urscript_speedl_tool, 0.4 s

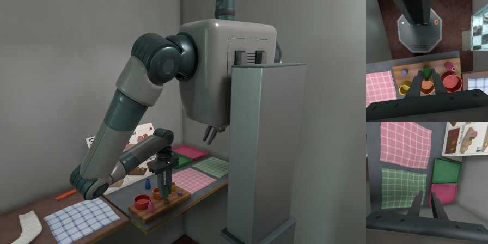R 136 490 1365, -31 90 31, -61 -44 66, 28. L -89 579 946, 0 100 0, -71 0 -71, 29. Base. Camera 658, 0 26 97, 100 2 0

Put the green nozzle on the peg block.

speedl(in_tool([0.000, 0.001, 0.001, 0.00, 0.00, 0.00]), a=5) # right
rq_move(200) # right
speedl(in_tool([0.001, -0.001, 0.005, 0.00, 0.00, 0.00]), a=5) # left
rq_move(204) # left
set_base([0.000, 0.000, 0.000])
